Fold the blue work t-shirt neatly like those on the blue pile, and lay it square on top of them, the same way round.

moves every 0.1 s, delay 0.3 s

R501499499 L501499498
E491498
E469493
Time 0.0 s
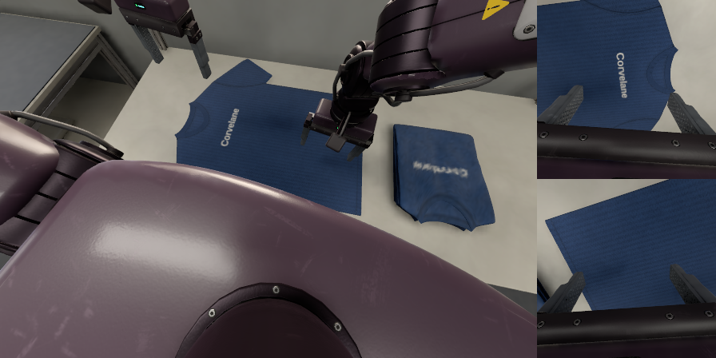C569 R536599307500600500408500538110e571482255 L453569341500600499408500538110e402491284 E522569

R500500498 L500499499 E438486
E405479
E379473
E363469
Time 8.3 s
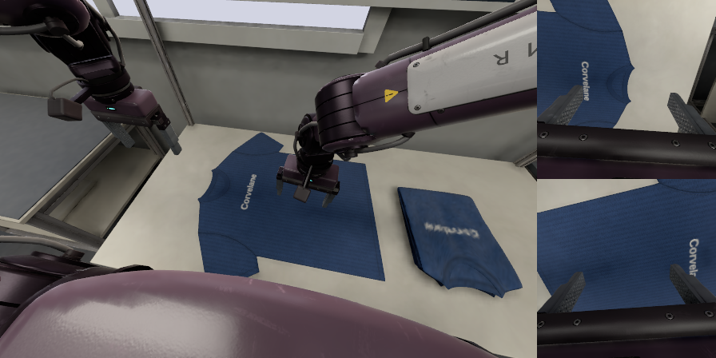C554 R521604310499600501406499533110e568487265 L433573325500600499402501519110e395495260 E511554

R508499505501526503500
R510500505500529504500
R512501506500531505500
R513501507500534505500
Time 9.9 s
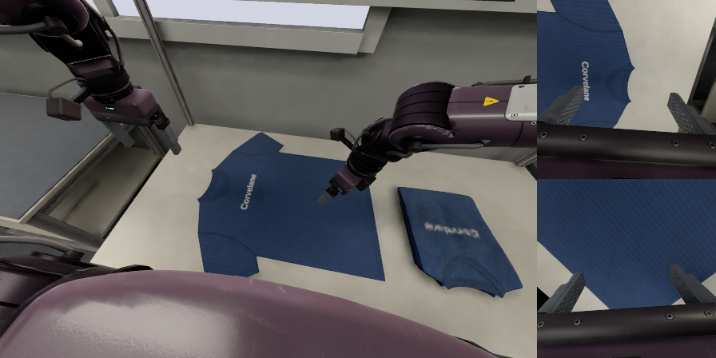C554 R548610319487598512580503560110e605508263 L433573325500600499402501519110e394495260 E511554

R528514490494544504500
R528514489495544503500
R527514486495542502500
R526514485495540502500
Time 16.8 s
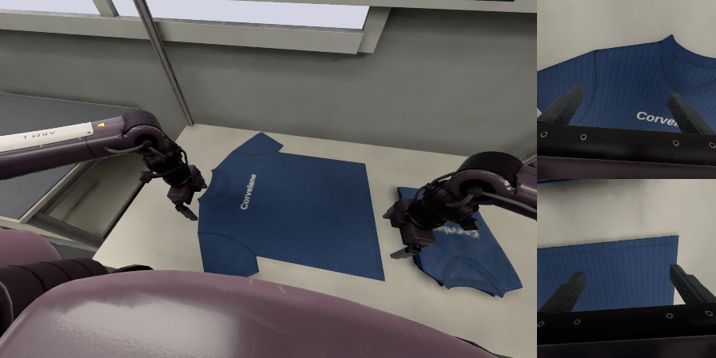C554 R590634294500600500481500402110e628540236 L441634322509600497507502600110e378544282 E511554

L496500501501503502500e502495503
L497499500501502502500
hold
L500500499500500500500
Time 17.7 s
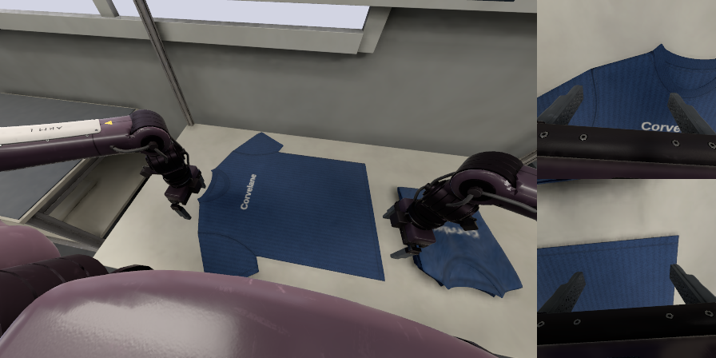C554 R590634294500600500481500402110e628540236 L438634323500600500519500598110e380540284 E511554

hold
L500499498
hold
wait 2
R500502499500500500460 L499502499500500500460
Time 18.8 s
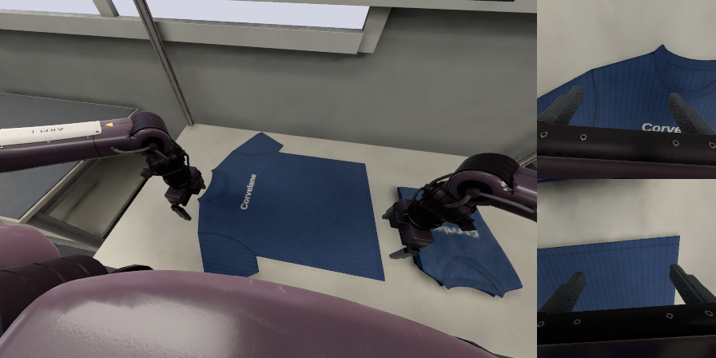C554 R590636294500600500481500402110e628540236 L437636323500600500519500598105e380540284 E511554

R499524499e500513506 L500523499e503513506
R500524499e499510508 L500524499e504512507
R500523499e499510509 L500524499e504512507
R499522499e499511508 L500522499
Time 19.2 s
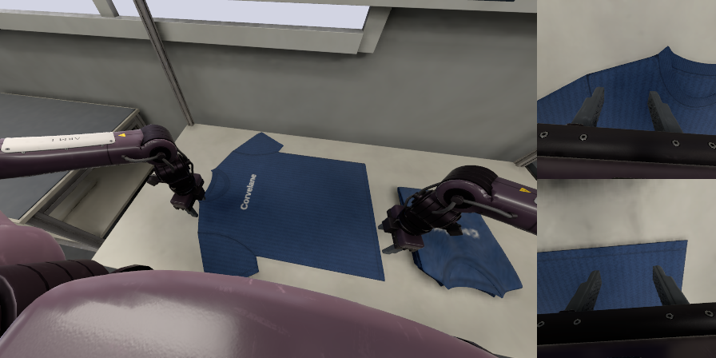C554 R590645294500600500482500402059e628544238 L438645323500600500519500598056e381544286 E511554

R499519499e498510507 L500519499e503505505
R500516499 L500516499e505504507
R500511499 L501511499
R500507499 L500507499
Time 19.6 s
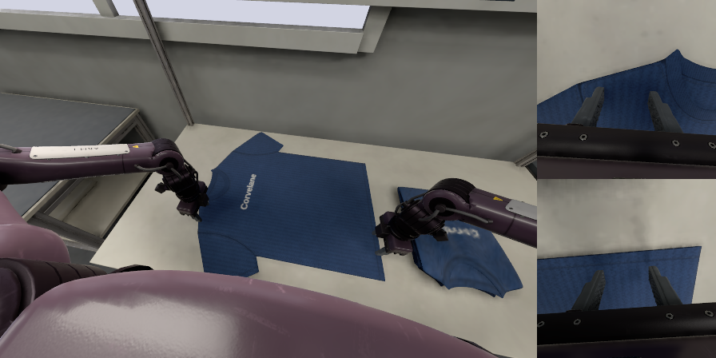C554 R590655294500600500482500402056e628548241 L438655323500600500519500598056e383549289 E511554

R500503499
hold
R500499499
hold
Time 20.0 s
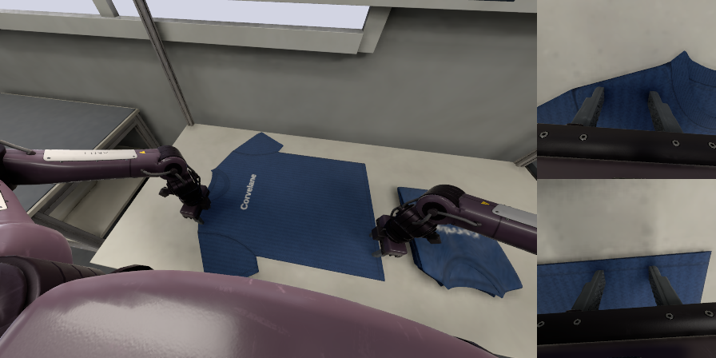C554 R590660294500600500482500402056e627551242 L438660323500600500519500598056e384550291 E511554

hold
R500500499 L500500499
R500501499 L500501499
R500503499 L500503499
R500503499 L500503499
R500502499 L500502499
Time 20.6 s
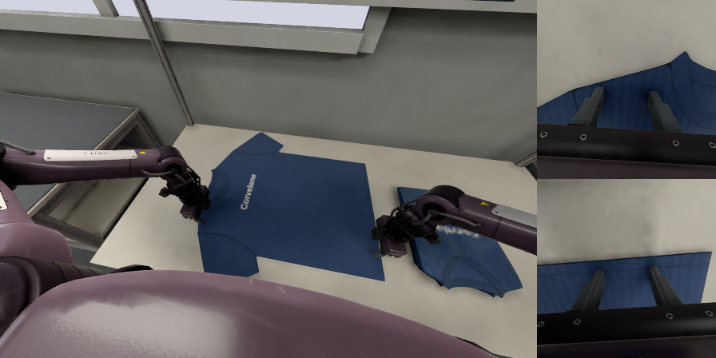C554 R590660294500600500482500402056e627551243 L438660323500600500519500598056e384551291 E511554

R500503499 L500502499
hold
hold
R500503499500500500493 L500502499500500500493
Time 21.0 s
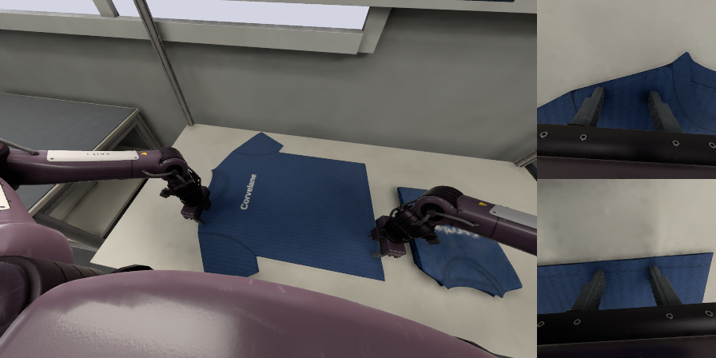C554 R590661294500600500482500402056e627552243 L438661323500600500519500598056e384551291 E511554

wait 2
R500503499500500500504
R500503499500500500506
R500503499500500500490 L500501499500500500497
R500503499500500500497
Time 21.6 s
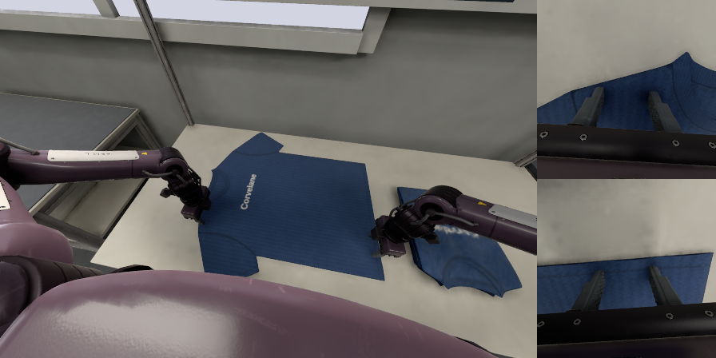C554 R590661294500600500482500402053e627552244 L438661323500600500519500598050e385551292 E511554

hold
hold
R500503498500500500509
R500503498
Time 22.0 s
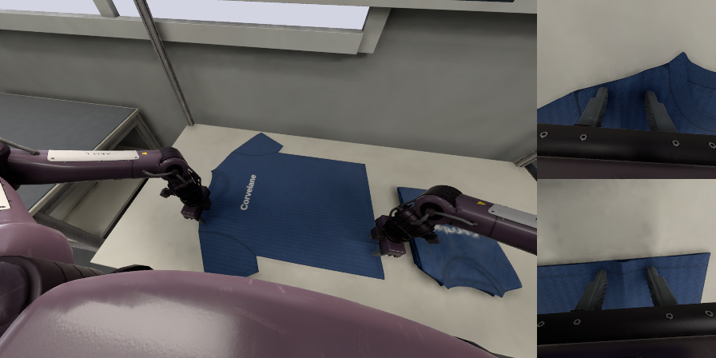C554 R590661294500600500482500402050e627552244 L438661323500600500519500598047e385551292 E511554

L500502499500499500503
R500503498500500500493 L499502499500499500495
hold
hold
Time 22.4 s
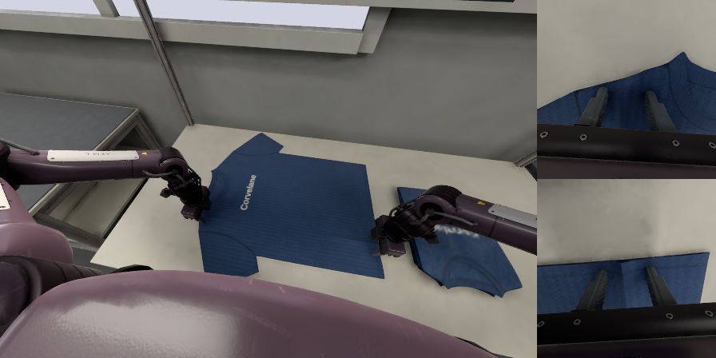C554 R590661294500600500482500402049e627552244 L438661323500600500519500598047e384551291 E511554

R500503498500500500504
R500503498500500500505
hold
R500503498500500500493 L500501500500500500493
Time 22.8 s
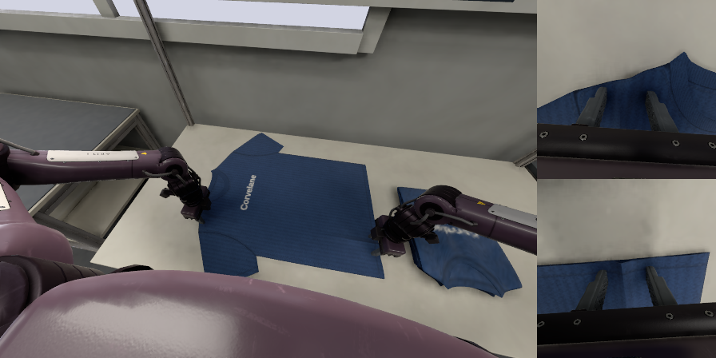C554 R590661294500600500482500402047e627552244 L438661323500600500519500598048e384551291 E511554

hold
L500502499500500500497
L500502499500500500490
R500503499500501500493 L499501499500500501495
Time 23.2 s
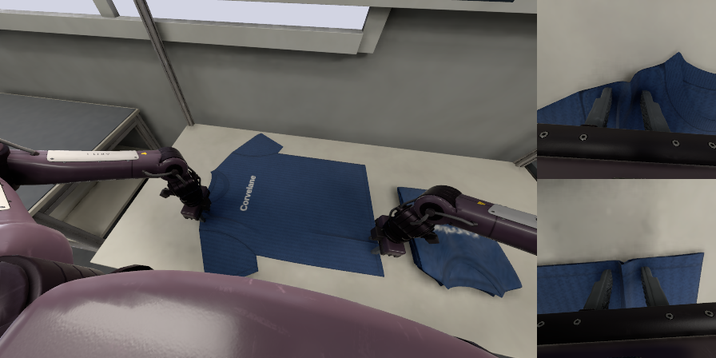C554 R590661294500600500482500402036e627552244 L438661323500600500519500598035e384551291 E511554

hold
R501503499500500500497 L499502499500500500500
hold
R500503498500500500495 L499501499500500500496
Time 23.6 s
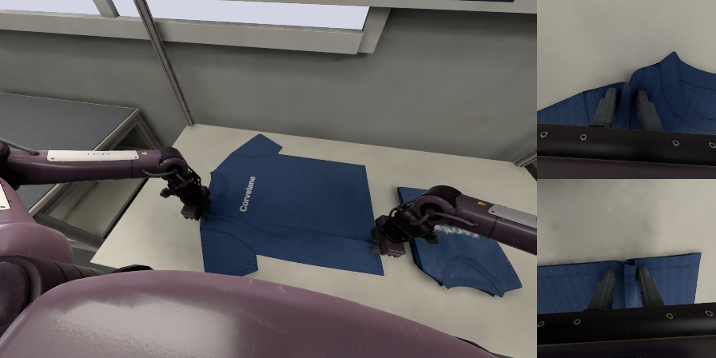C554 R590661294500600500482500402029e627552244 L438661323500600500519500598025e385551292 E511554

hold
hold
L500502499500500500494
hold
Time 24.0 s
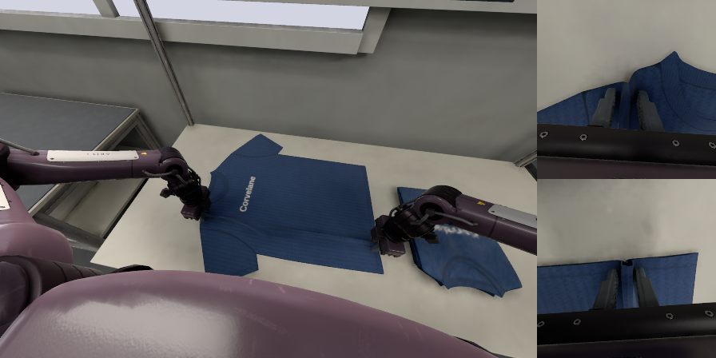C554 R590661294500600500482501402022e627552244 L438661323500600500519500598028e384551291 E511554

hold
R500503498500500500492 L499502499500500501492
hold
L500502499500500500500
hold
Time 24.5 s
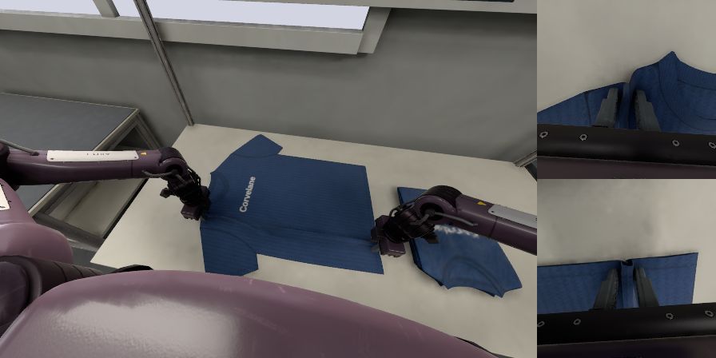C554 R590661294500600501482501402022e627552244 L438661323501600500519500598021e384551291 E511554

hold
hold
R501503498499500500493 L499502499500500500493
R501503498499500500493 L499502499500500500493
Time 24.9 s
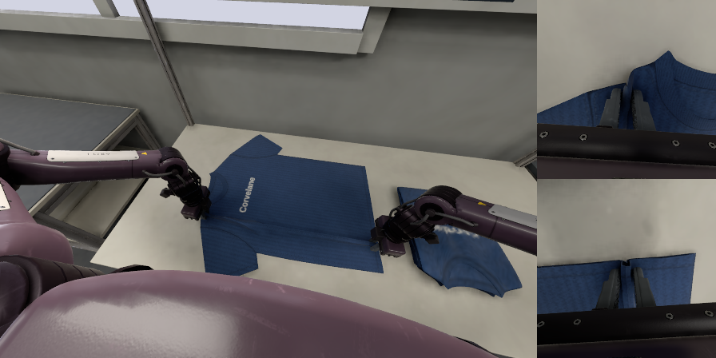C554 R590661294500600501482501402015e627552244 L438661323500600500519500598014e384551291 E511554

L500502499500500500493
L500501499500500501494
hold
hold
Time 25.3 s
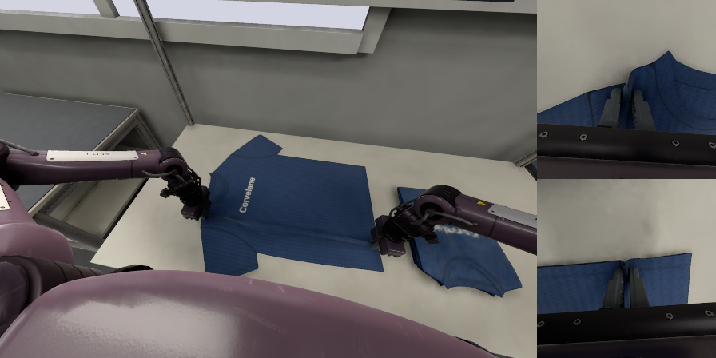C554 R590661294500600500482500402007e627552244 L438661323501600500519500598011e384551291 E511554

hold
hold
L499502499500500500490
hold
hold
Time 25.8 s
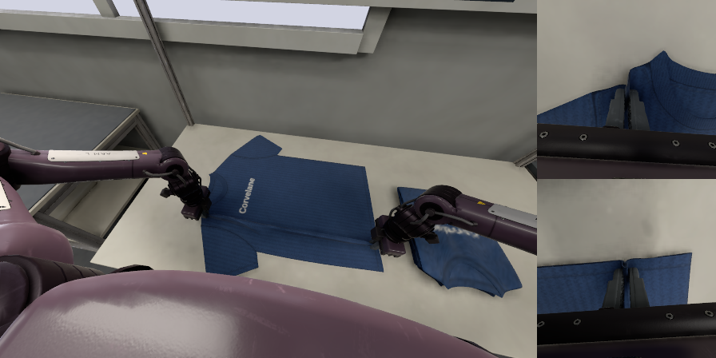C554 R590661294500600500482500402007e627552244 L438661323500600500519500598005e385551292 E511554

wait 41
R501501499 L499499499
R501497500 L499496500
R501492501 L500491502
R501487502501500500495 L501486503
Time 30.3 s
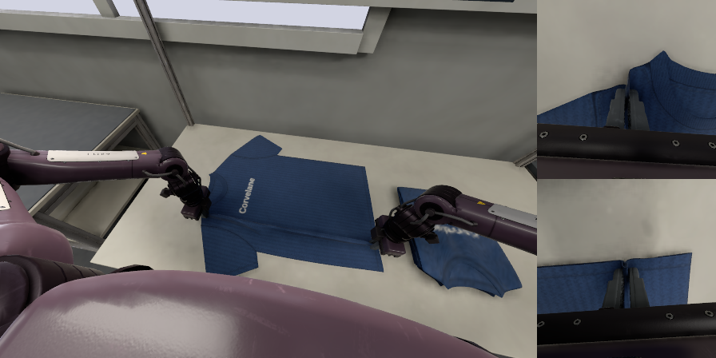C554 R590661294500600500482500402007e627552244 L438661323500600500519500598004e384551291 E511554

R501482504 L500482503
R501480504 L500480504
R501480504 L500480505
R502481504 L500481505
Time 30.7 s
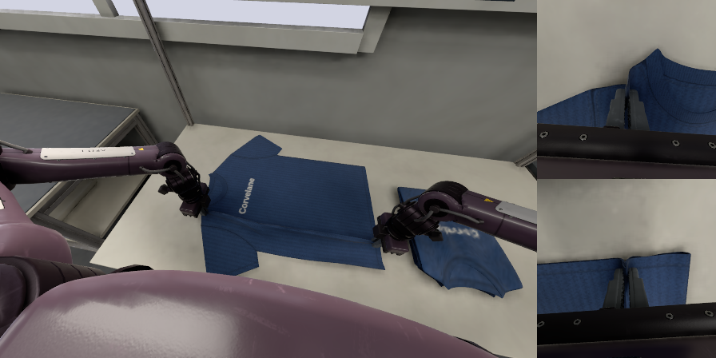C554 R591657295500600501482501402006e628551242 L438657324500600500519500598004e384550290 E511554

R502483504e499492502 L500483504
R501485503 L500485503
R500489502 L500489502
R500493501 L500493501
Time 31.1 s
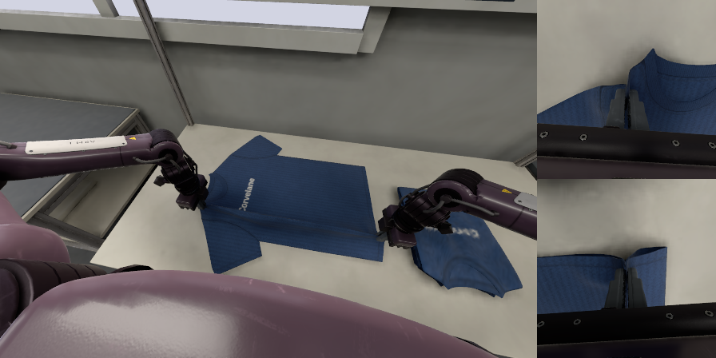C554 R591648297500600501482501402004e628549241 L438648327500600500519500598004e383548289 E511554

R501496500 L500496500
hold
R500499499
hold
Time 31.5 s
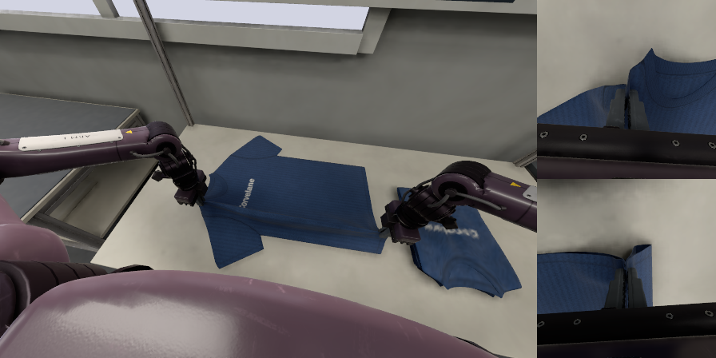C554 R592645299500600501482501402004e628547241 L438645328500600500519500598004e383547289 E511554

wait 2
R500498500 L500498500
R500496502 L500496502
R501493504 L500493504
R502491505 L501490506
R502488508 L502487508
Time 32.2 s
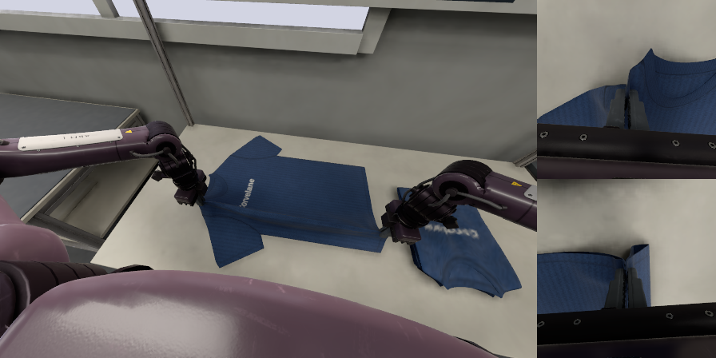C554 R592644299500600501482501402004e628547241 L438644328500600500519500598004e383547289 E511554

R502485511 L502485511
R502482513 L502482513
R503480515 L502480515
R504479517e495488514 L503479516e509488509
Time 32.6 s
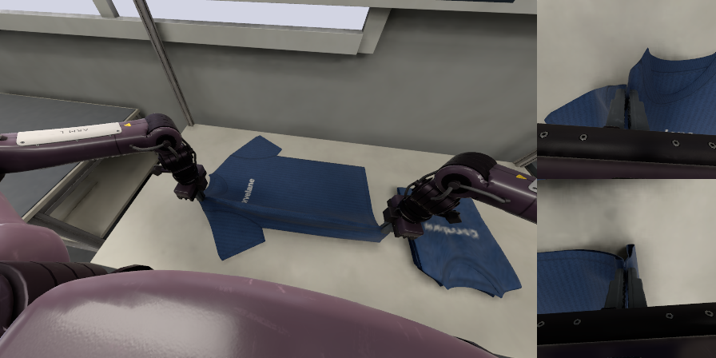C554 R592641302500600501482501402004e628546242 L439640331500600500519500598004e383546290 E511554

R503478518e493482516 L503478518e512482511
R504476519e491481517 L503476520e514480512
R504475521e490480517 L504475521e515480512
R504476522e489482518 L504476522e516483512
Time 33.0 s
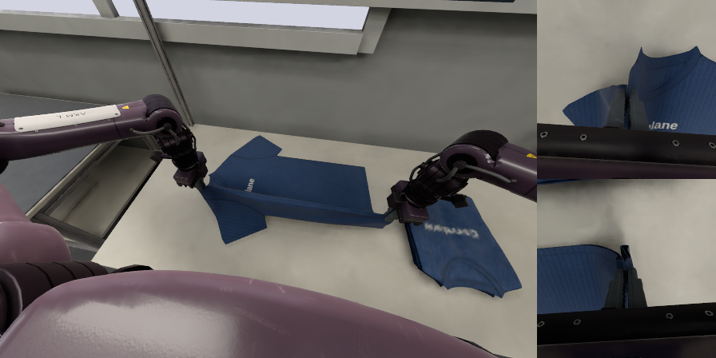C554 R594632309500600501482501402004e626542246 L440632338500600500519500598004e386542292 E511554

R505476523e489485519 L504476523e517485512
R505476523e486482519 L504476524e519482513
R505476524e484481520 L504476524e521481512
R505477524 L504477524e521485512
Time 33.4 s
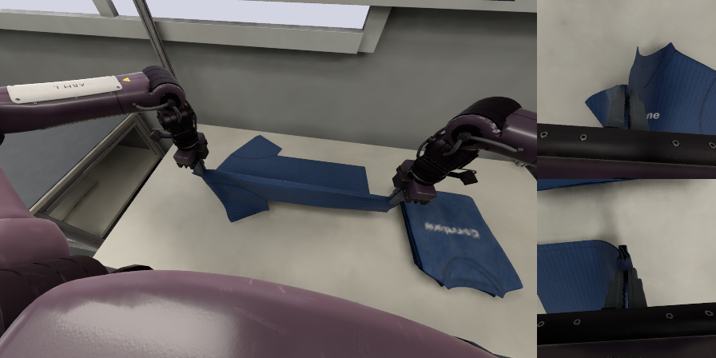C554 R595621318500600500482500402004e622533252 L442621347500600500519500598004e391533297 E511554

R504478523e482485521 L504478523e523485512
R504479523e480483521 L504479523e525482511
R504480522e480487521 L504480522e525486511
R504482521 L504482520e524492511
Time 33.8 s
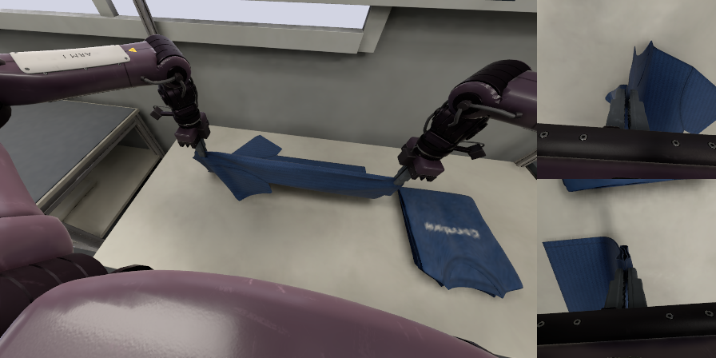C554 R598611329500600500482500402004e617526259 L444611358500600500519500598004e399526301 E511554

R504484519 L503484519
R504486516 L502486517
R503488514 L503488514e523494509
R502490512 L502490511e522493507
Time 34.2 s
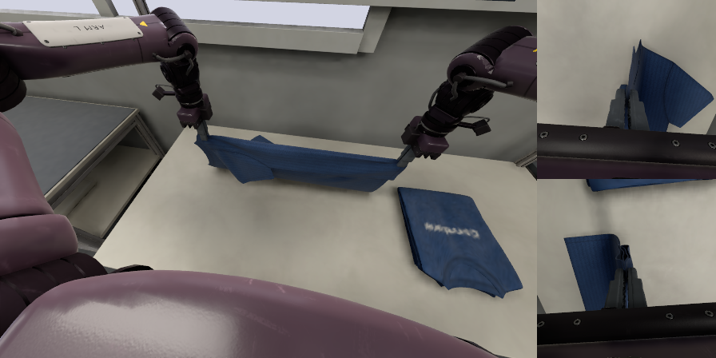C554 R599603339500600500482500402004e609520266 L446602369500600500519500598004e409520305 E511554

R502492509e483496514 L501491509e519495507
R501494505e485495511 L501494506e515498506
R500495503e489496508 L500496503
hold
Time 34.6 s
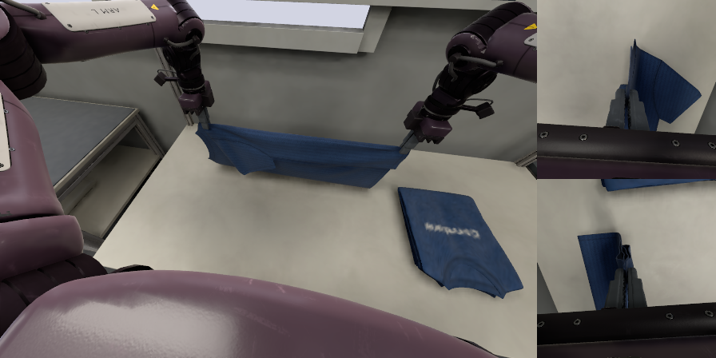C554 R601597346500600500482500402004e603518271 L447597376500600500519500598004e417517307 E511554

L499499499
hold
hold
hold
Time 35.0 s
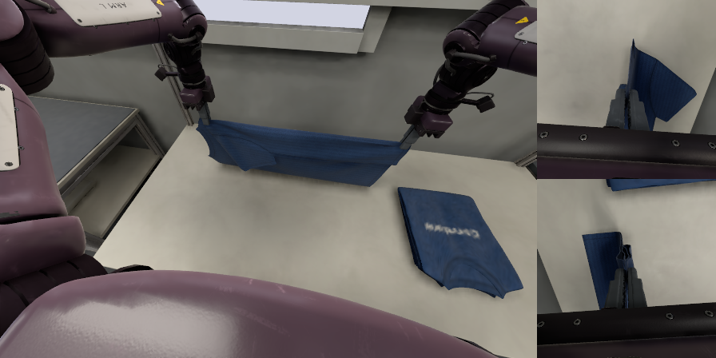C554 R601596349500600501482501402004e600516273 L448596378500600500519500598004e420516308 E511554

hold
hold
R500500497 L499499497
hold
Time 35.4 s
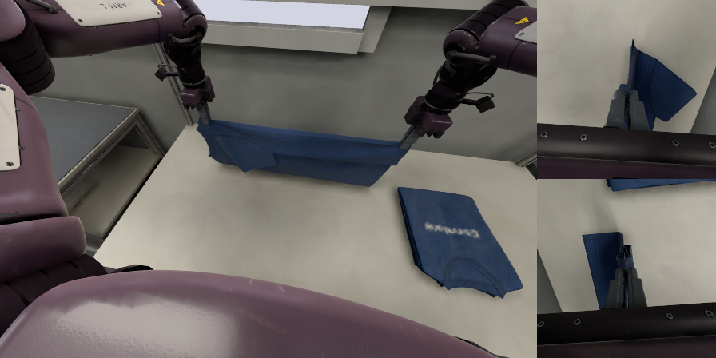C554 R601596349500600501482501402004e600516273 L448596378500600500519500598004e420516308 E511554

R500499498
hold
hold
hold
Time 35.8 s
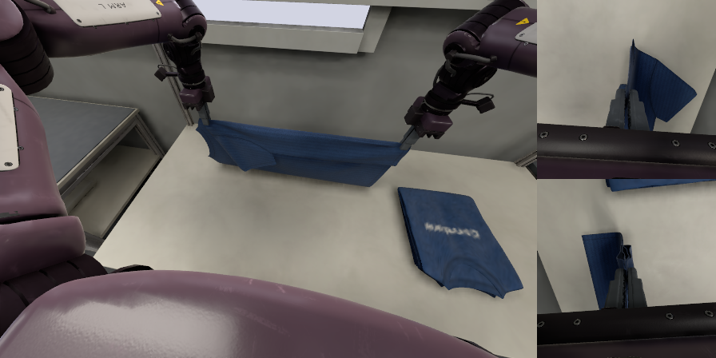C554 R601596348500600501482501402004e601516273 L447596378500600500519500598004e419516308 E511554

hold
hold
R500499498
hold
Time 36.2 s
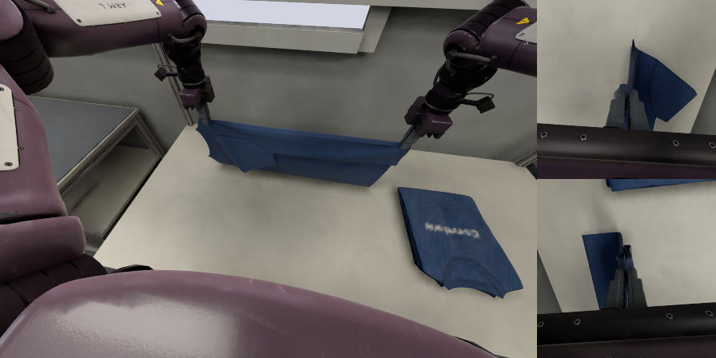C554 R601596349500600501482501402004e600516273 L447596378500600500519500598004e419516308 E511554

hold
R500500498 L499500498
R500501497 L499501498
R500503497 L500503497501500500500
R499505496501500500500 L500505496
R499508495502500499500 L499507495502500500500
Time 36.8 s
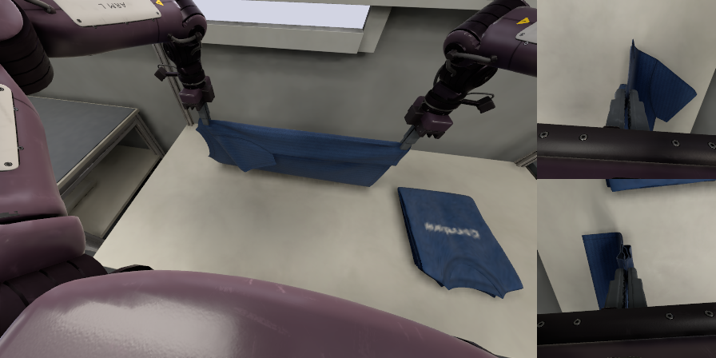C554 R601596349500600501482501402004e600516273 L447596378500600500519500598004e419516308 E511554

R499509494502500499500 L499509494
R499510493502500500500 L499510493502500499500
R499511493503500500500 L498512493502500499500
R499513492503500500500 L498513492503500500500
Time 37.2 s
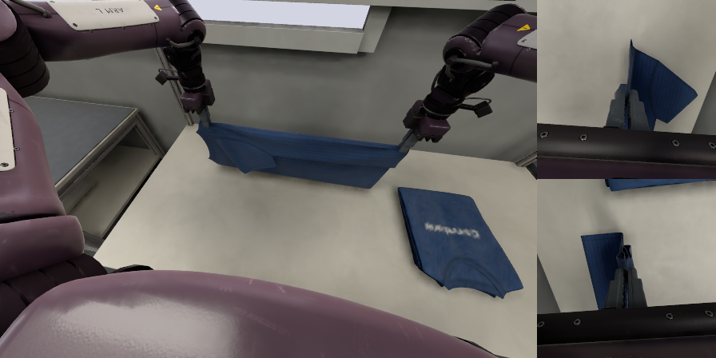C554 R601599348501600502482502402004e603517271 L447598377500600502519498598004e417517307 E511554

R498513491503500499500 L498514490503500500500
R498514489503500499500 L498514489504500499500
R498514487503500500500 L497514488504500499500
R498515485504500500500 L497515486504500499500
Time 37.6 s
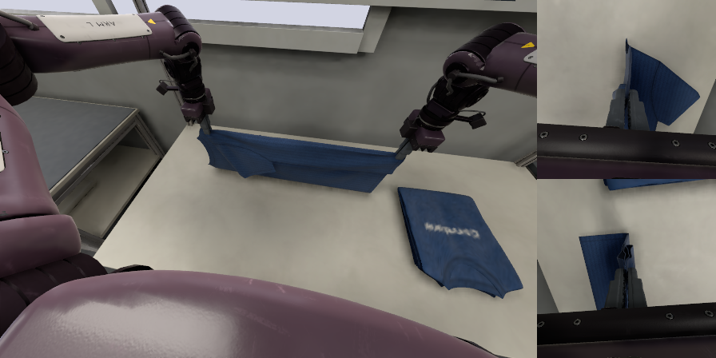C554 R601604345501600506482506402004e608519267 L447604374501600505519495598004e411519306 E511554

R497516484504500499500 L497516484503500499500
R497517483504501499500e514515488 L497516483504500499500e483516493
R497517483504500499500e514516486 L496516483504500500500
R497517481504500499500 L496517481504500499500
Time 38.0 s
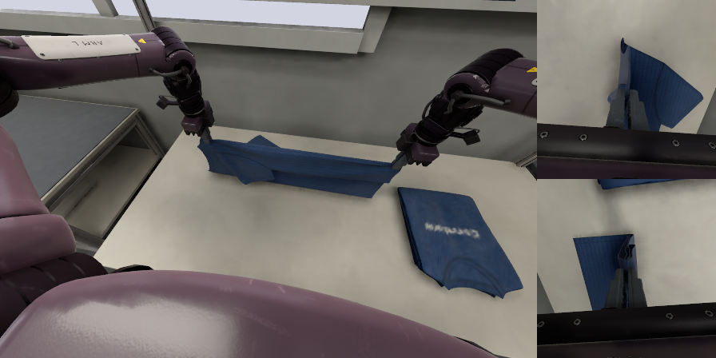C554 R600611340502599510482511402004e614523262 L446611370502599511519489598004e403523302 E511554

R497516480505500499500e513515483 L497517480505500499500e483516489
R496516478505500499500e513519481 L496517478505500499500e481521488
R496517478505500500500e512521481 L496516478504500499500e482521487
R496517478505500500500e511521480 L496517478504500499500e484520486
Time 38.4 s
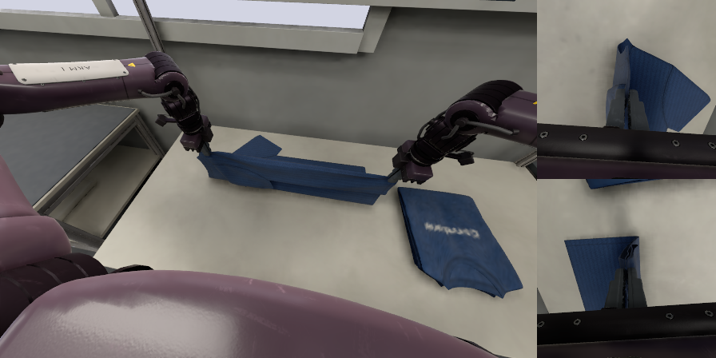C554 R598619333503599516482517403004e620528254 L444618363503599516519483597004e394528298 E511554

R496517478505500499500 L496517479505500499500
R497517478504500499500 L496517479505500499500
R496518478504500499500 L495517478505500499500
R496518479505500499500 L496518478505500499500
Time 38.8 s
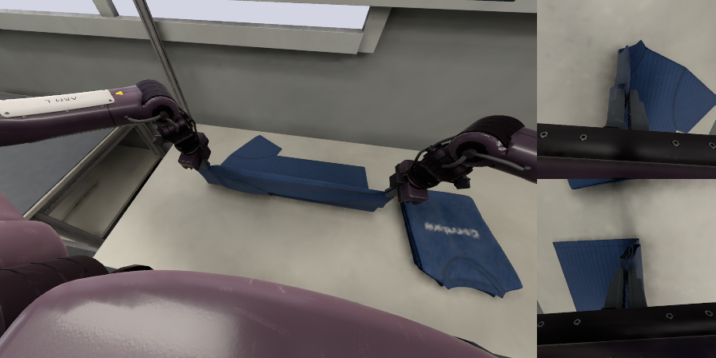C554 R597626324504597524482524405004e626537244 L443626354504597523518477595004e386538291 E511554

R497517480505500499500e505517479 L496518479505500499500
R497517479505500499500e504515478 L496517480505500499500
R497517480505500499500e502511479 L496516481504500499500e490512482
R496515481505500499500e501510479 L496516480504500500500e492513482
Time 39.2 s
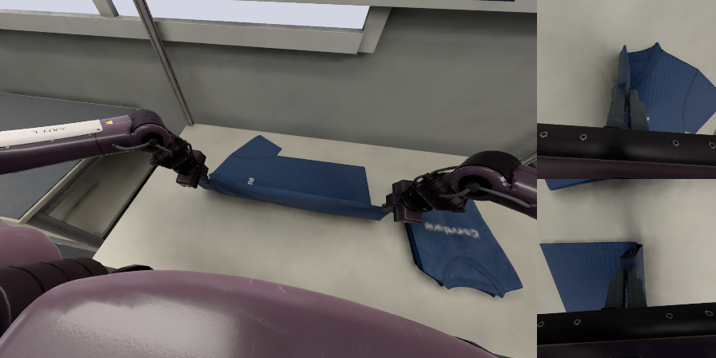C554 R595634315506595530482531407004e629543235 L441634345506595530518469593004e379543283 E511554

R496515480504500499500e500510479 L496516481504500500500e492512481
R497514481504500499500 L497514482504500499500
R497514483504500500500 L497514482504500499500
R497513484504500500500 L497513483504500499500
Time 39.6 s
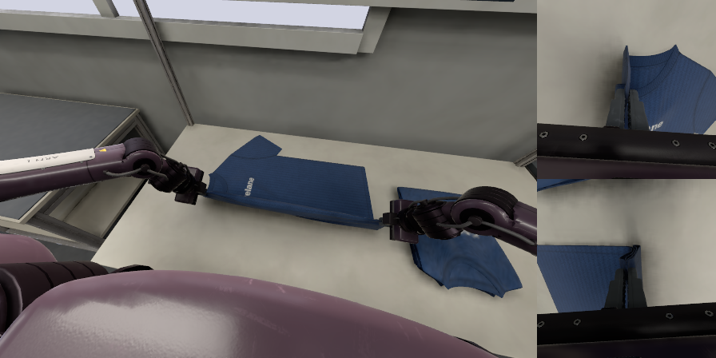C554 R593642307507593537483538409004e630549225 L439642336507593536518463591004e375549275 E511554

R498513484504500499500 L497512484504500499500
R497512484504500499500 L497511485504500499500
R497511485503500500500 L497510486504500499500
R498509487503500500500 L497509487503500500500
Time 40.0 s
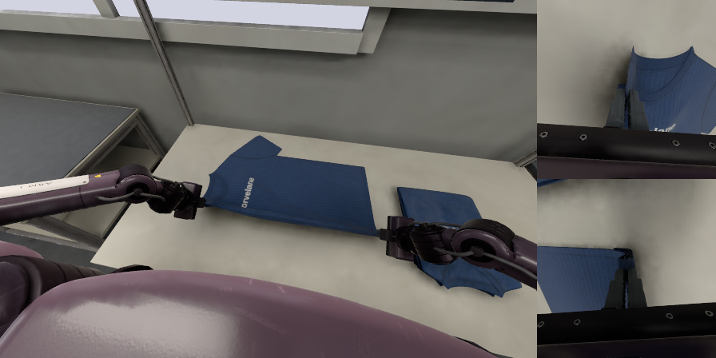C554 R592649300508590542483543411004e629552216 L438649329508591542517458589004e372552267 E511554

R499508489503500499500 L497509488502500500500
R498507490 L498508490502500499500
R498506491502500500500 L498506492502500499500
R499505493502500500500 L498505493502500500500
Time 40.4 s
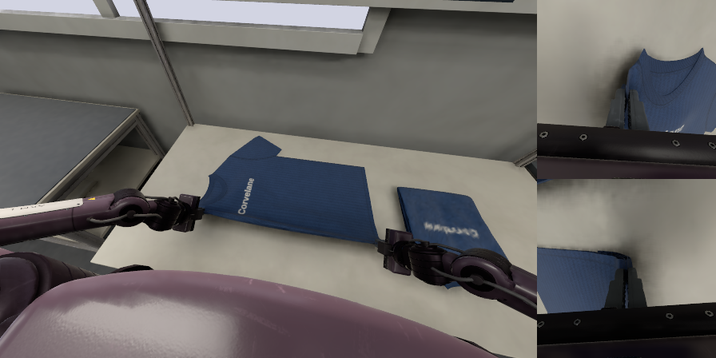C554 R591654294509588546483547413004e629552210 L437653323509588546517453587004e371552261 E511554

R499504494 L498503494
R500502496501500500500 L499502495501500500500
R500501497 L500501497
hold
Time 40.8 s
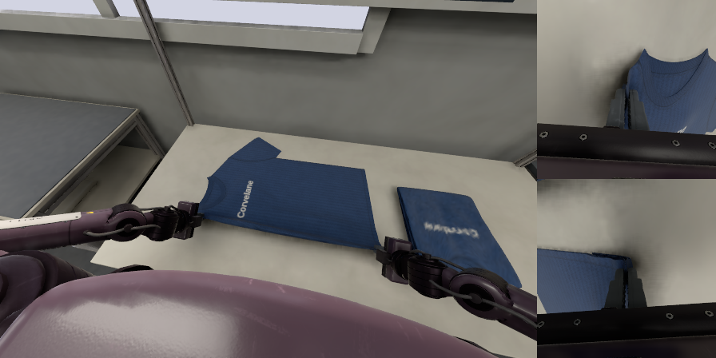C554 R590657290509587548484549415004e628552208 L436657320509587549516451585004e370552259 E511554

hold
hold
hold
hold
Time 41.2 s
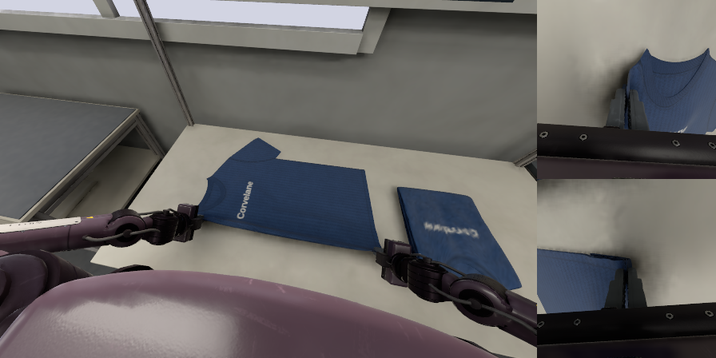C554 R590658289509587549484550415004e628552208 L436657319509587549516450585004e370552258 E511554

L500500500
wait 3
R500499500500500500522 L500499499500500500522
hold
hold
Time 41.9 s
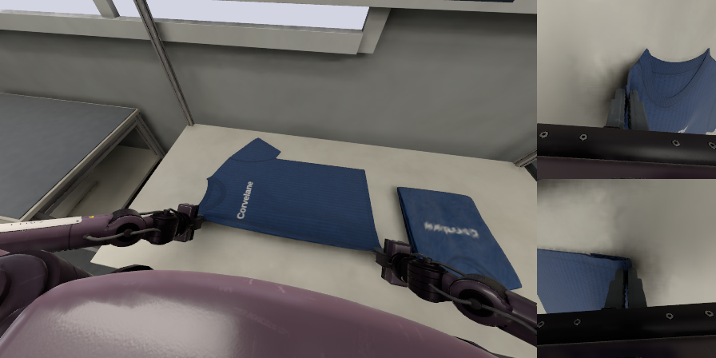C554 R590658289509587549484550415004e628552208 L436658319509587549516450585004e370552259 E511554

hold
hold
hold
hold
